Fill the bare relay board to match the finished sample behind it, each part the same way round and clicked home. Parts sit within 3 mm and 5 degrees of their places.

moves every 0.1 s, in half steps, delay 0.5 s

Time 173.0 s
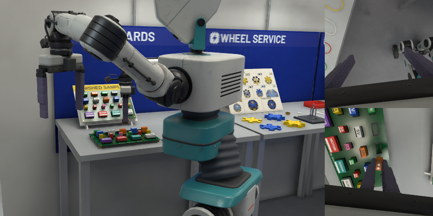C513 R453615676501600500479501598015e524546683 L425568520500600500554500584128e466509457

R496510500502498501500
hold
R502500501500500500500
R502502501
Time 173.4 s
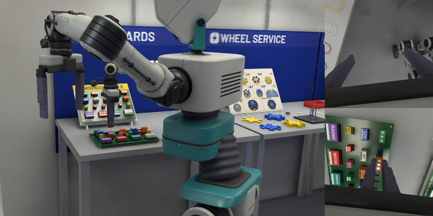C513 R440621671500600500460500591015e514550675 L425568519500600500554500584128e466509457

R501508498
R501512498
R503510497
R503506497
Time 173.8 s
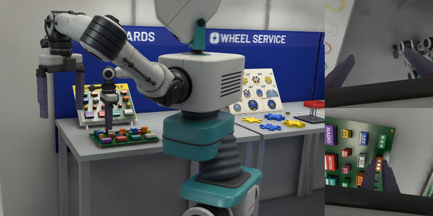C513 R439624671500600501458500591015e514551675 L425568520500600500554500584128e466509457

R502506501
R500508504
R501514503
R504524500
